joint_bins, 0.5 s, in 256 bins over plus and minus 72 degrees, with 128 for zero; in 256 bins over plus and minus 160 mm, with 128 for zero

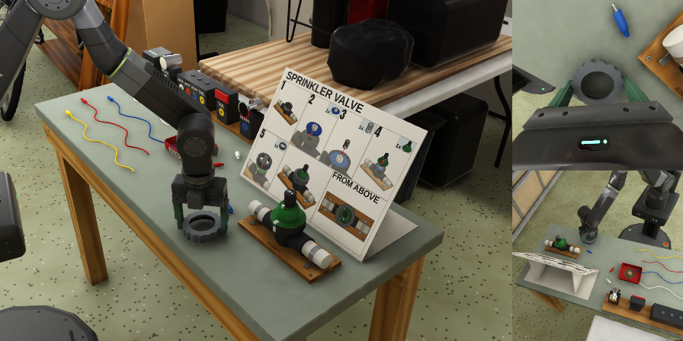R joints 22 53 81 0 46 -77, 538 -261 21, 1 0 -100, 82 -58 0, 89. Torso joints 430. Camera 245 -1141 770, 36 75 -55, 90 -44 0

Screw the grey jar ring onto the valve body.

128 119 127 128 138 125 184 128
